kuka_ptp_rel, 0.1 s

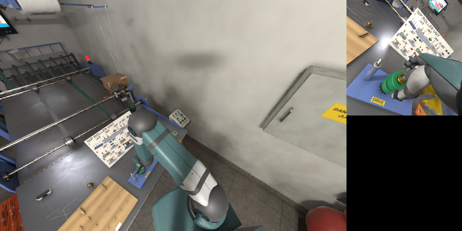R joints -33 51 125 -33 0, 443 263 143, 0 0 -100, 84 54 0, 72, tips 15 3 125, 24 90 126, 7 90 126. Torso joints 936. Base. Camera 19 147 993, 68 -24 -69, -33 -94 0

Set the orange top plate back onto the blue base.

PTP_REL {A1 0.18, A2 -2.37, A3 0.94, A4 1.41, A5 0.05}
GRIP(72.4)
